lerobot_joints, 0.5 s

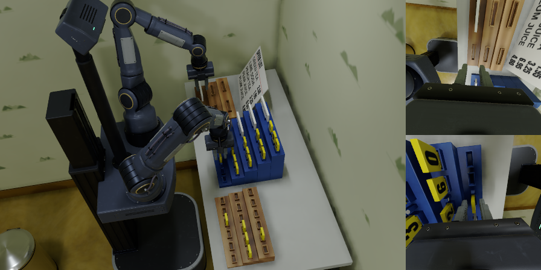R joints -19 42 13 114 -40 42 -27, 371 -30 62, 0 0 -100, -100 0 0, 28. L joints -36 5 -40 120 -20 57 -83, 344 269 183, 0 0 -100, 100 0 0, 28. Torso joints 505. Base. Camera 267 -1039 1370, 3 66 -75, 99 -13 -8
{"right_j1.pos": -18.7, "right_j2.pos": 42.2, "right_j3.pos": 12.7, "right_j4.pos": 114.0, "right_j5.pos": -40.5, "right_j6.pos": 42.4, "right_j7.pos": -26.6, "right_grip.pos": 26, "left_j1.pos": -35.9, "left_j2.pos": 5.0, "left_j3.pos": -40.1, "left_j4.pos": 119.7, "left_j5.pos": -20.2, "left_j6.pos": 56.8, "left_j7.pos": -82.9, "left_grip.pos": 26, "t1.pos": 505.2, "forward.pos": 0.0, "left.pos": 0.0, "turn_left.pos": 0.0}

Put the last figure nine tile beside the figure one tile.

{"right_j1.pos": -10.3, "right_j2.pos": 28.6, "right_j3.pos": 16.6, "right_j4.pos": 115.6, "right_j5.pos": -33.9, "right_j6.pos": 51.3, "right_j7.pos": -39.7, "right_grip.pos": 26, "left_j1.pos": -35.9, "left_j2.pos": 5.1, "left_j3.pos": -40.1, "left_j4.pos": 119.6, "left_j5.pos": -20.2, "left_j6.pos": 56.8, "left_j7.pos": -82.9, "left_grip.pos": 26, "t1.pos": 505.2, "forward.pos": 0.0, "left.pos": 0.0, "turn_left.pos": 0.0}
